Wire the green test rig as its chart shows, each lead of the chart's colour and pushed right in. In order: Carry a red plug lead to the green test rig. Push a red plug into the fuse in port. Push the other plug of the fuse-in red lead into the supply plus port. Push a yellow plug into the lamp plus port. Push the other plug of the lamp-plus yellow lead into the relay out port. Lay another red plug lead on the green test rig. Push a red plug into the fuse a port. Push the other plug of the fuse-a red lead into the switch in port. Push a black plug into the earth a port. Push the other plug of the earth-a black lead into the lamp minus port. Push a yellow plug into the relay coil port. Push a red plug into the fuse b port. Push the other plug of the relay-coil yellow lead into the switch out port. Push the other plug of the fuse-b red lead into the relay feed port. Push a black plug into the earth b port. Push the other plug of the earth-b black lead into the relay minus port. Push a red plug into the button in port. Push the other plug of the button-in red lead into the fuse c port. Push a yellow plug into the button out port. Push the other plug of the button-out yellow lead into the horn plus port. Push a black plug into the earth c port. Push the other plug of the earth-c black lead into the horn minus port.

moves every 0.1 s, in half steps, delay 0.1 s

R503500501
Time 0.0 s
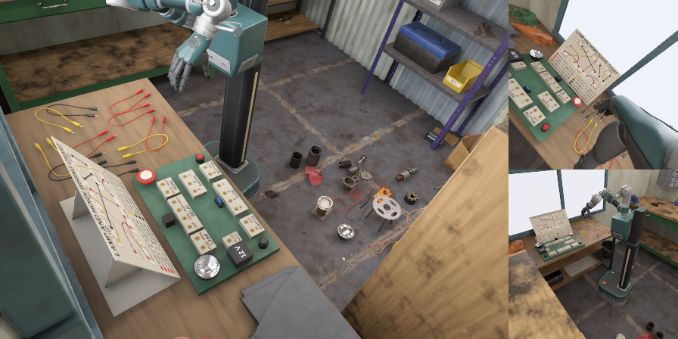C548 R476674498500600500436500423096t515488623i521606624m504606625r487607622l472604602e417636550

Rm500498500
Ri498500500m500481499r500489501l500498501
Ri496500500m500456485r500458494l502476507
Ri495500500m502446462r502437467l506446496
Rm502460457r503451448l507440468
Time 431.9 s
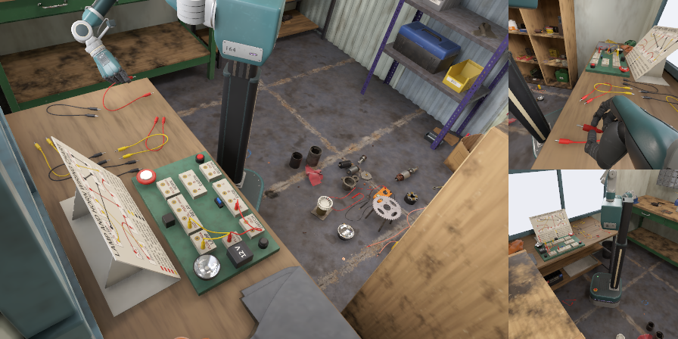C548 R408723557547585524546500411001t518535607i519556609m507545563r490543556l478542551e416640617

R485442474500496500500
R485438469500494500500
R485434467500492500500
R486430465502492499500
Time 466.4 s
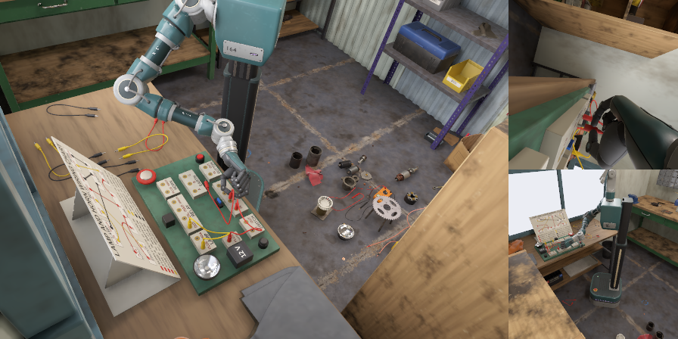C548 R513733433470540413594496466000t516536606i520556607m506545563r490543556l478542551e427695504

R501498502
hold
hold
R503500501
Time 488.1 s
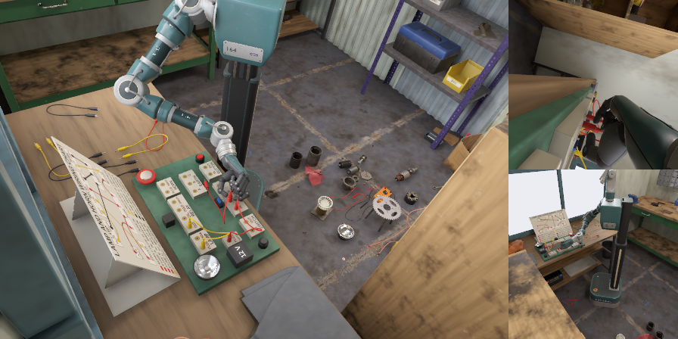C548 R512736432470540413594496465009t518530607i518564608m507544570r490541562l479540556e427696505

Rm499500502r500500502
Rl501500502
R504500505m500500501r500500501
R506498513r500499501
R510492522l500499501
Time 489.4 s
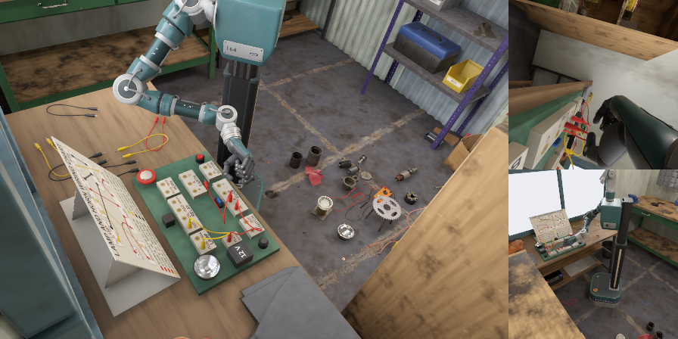C548 R515725442470540413594496466008t518531607i518564608m506543574r490540566l479539560e426695505

R504458505
R505472502
hold
R503496503
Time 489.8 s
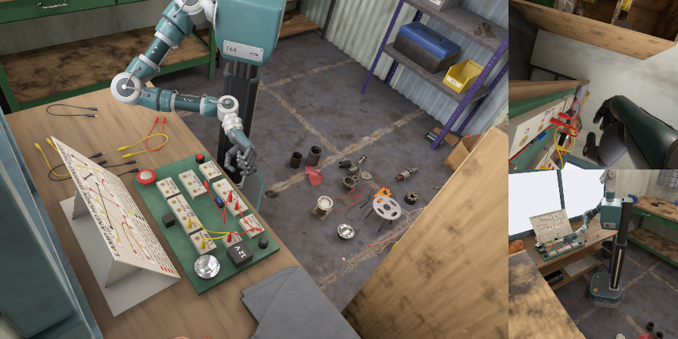C548 R515716443470540413594496466008t518531607i518564608m506543574r490540566l479539560e426693503

hold
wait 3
R502498499
hold
hold
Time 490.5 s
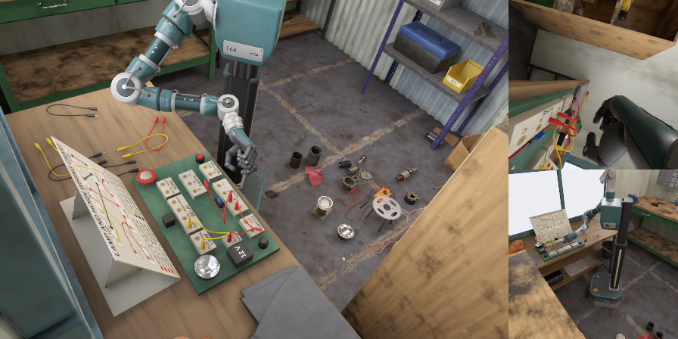C548 R515716443470540413594496466008t518531607i518564608m506543574r490540566l479539560e426693503

hold
R503496497504500499500t499495500i499504500
R502492493510500499500e495482485
R498486488520498495500
R497482484527496493500
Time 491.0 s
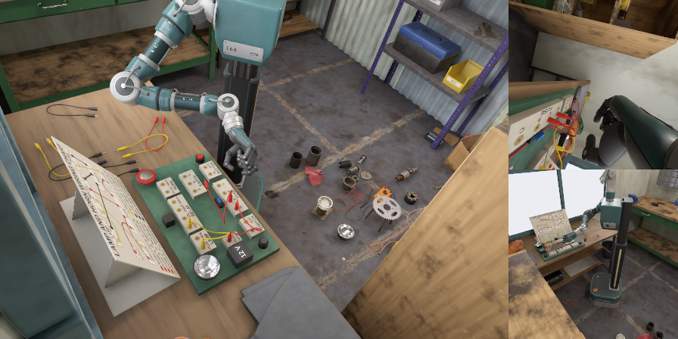C548 R515715442470544415594497466014t517526607i517567608m506543574r490540566l479539560e426692501

R495480480533496491500
R497480480537496490500
R497484478539496491500
R497488478537496492500
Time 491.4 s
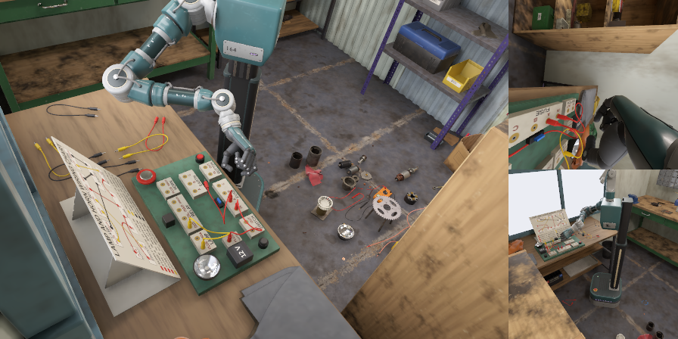C548 R514712438476565427595498468015t517526607i517568608m506543574r490540566l479539560e423683497

R496490476537496490500
R494492475539496489500e488446479
R494494475539496489500
R494496475537496490500
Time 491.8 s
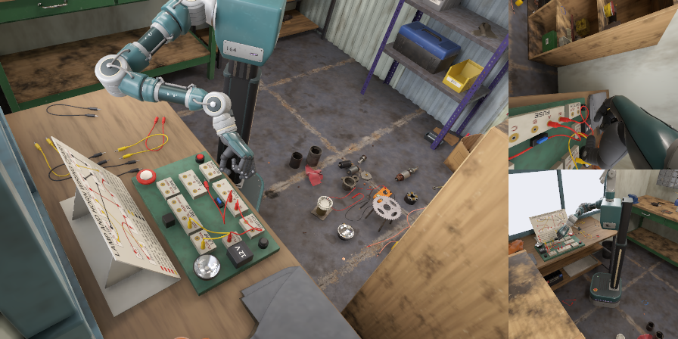C548 R513711433484585449596500471015t517526607i517568608m506543574r490540566l479539560e420670491

R493502473537496490500
R491506467539498489500
R492514465539498489500
R492520463537498490500
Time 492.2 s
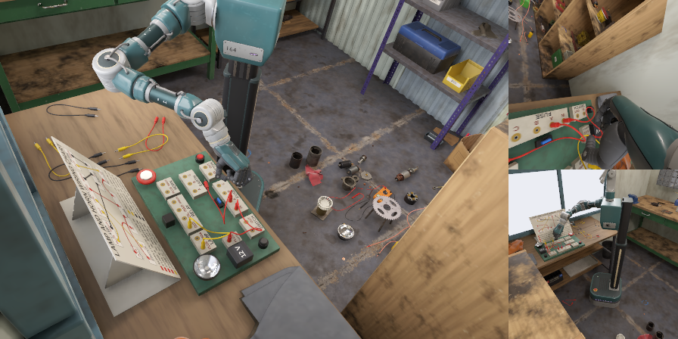C548 R511712428491595470596501472015t517526607i517568608m506543574r490540566l479539560e421666488

R493528467537498490500
R494532470537498490500
R497536478537498490500
R497538486533498491500
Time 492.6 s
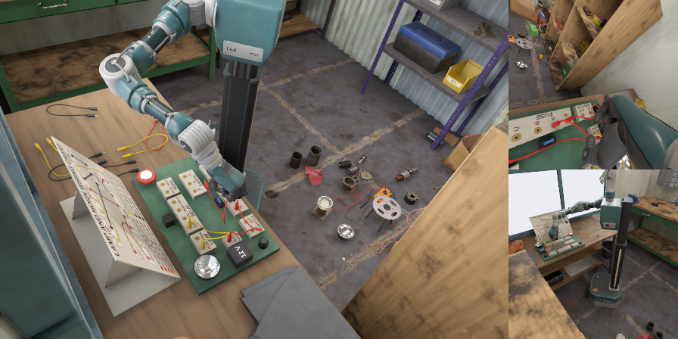C548 R509719421499600499597500474015t517526607i517568608m506543574r490540566l479539560e429668483

R498544494520498495500
R500552500
R503546503500500500500e511518501
R503534503
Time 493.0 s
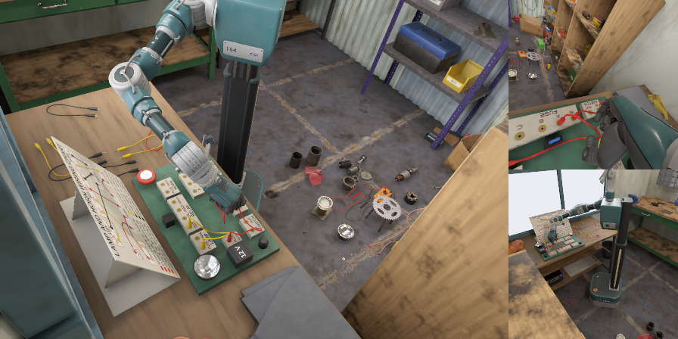C548 R509728421502600508597500475015t517526607i517568608m506543574r490540566l479539560e433671483

R503516501
R503506501
hold
hold
hold
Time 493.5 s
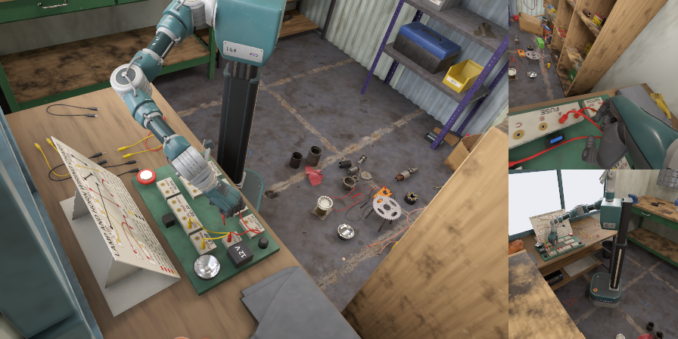C548 R509731421502600508597500475015t517526607i517568608m506543574r490540566l479539560e434673483

Rt501505500i501495500
hold
Ri500495500
Rt500502500i501495500
Ri501495500
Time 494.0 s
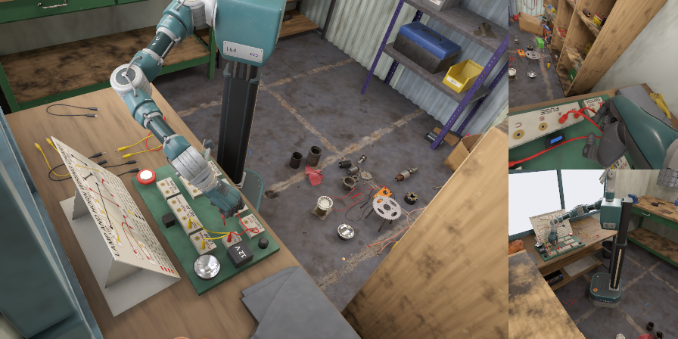C548 R509731421502600508597500475007t518531607i518563608m506543574r490540566l479539560e434673483

Rt500502500i501495500
Rt500503500i500495500
Rt500504500i500495500
Rt500504500i501495500
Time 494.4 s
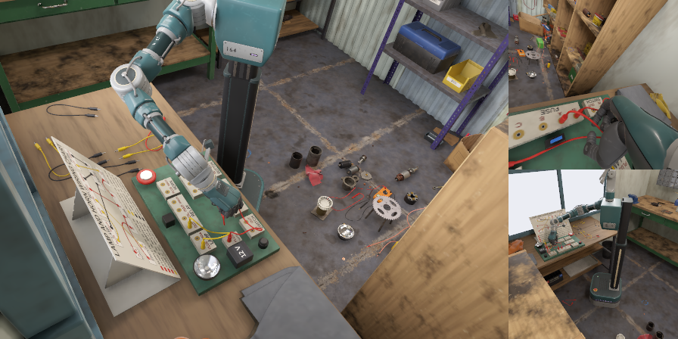C548 R509731421502600508597500475001t518533607i519557608m506543574r490540566l479539560e434673483

Ri501495499
Rt500503500i501495499
Rt499503500i500495499
Rt500504499i500496499
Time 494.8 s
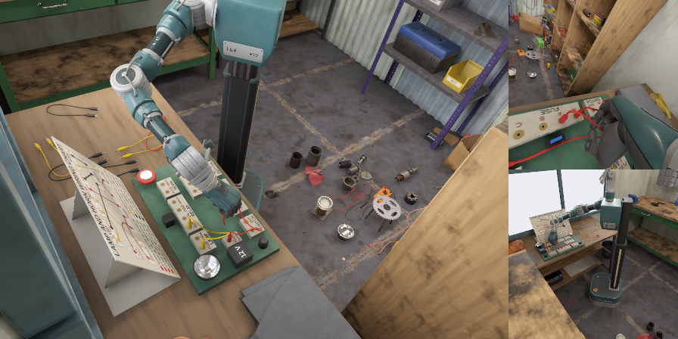C548 R509731421502600508597500475000t518537607i520550608m506543574r490540566l479539560e433673483

Rt500505499
Rt500506499
hold
Rt500506499
Rt501506498
R501496502t501507498
R501492504500504500500t501503498i501497498
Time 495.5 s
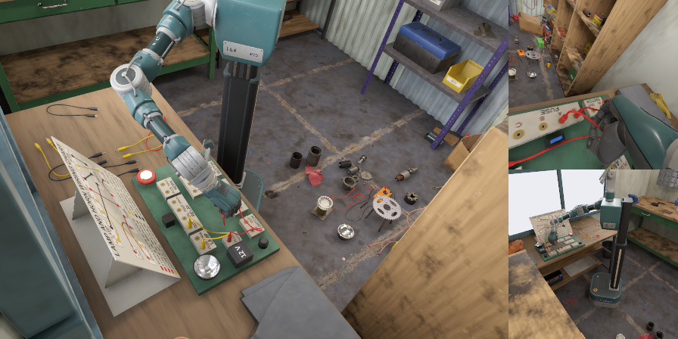C548 R509731421502600508597500475000t517541608i519551609m506543574r490540566l479539560e433673483

R499490504498506501500t501506496i501494496m500500498r500500499l500501498
R498490505498508501500t502510494i502491494m500500497r500500497l501500497
R496488506498508501500t502512492i502489492m500500497l501500497
R498488507498508501500m500500497r500500497l501501497
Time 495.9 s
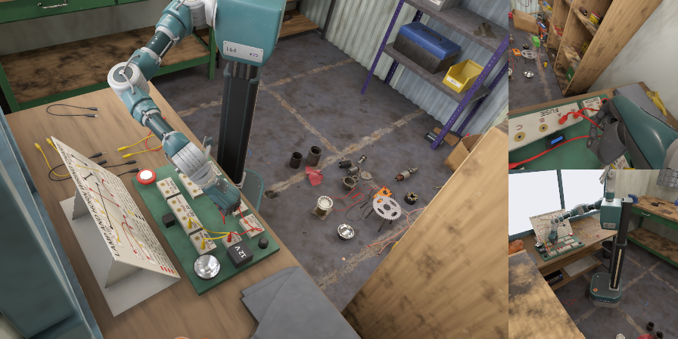C548 R509729421502600507596500471000t517541608i519551609m506543572r490540564l479539558e432672484

R498488507496508501500t502511493m500500497r500500497l501500497
R498490507498506501500m500500497r500500497l500500498
R498492507498506501500m500500497r500500497l500500498
R498492507498508501500m500500497r500501497l500500498
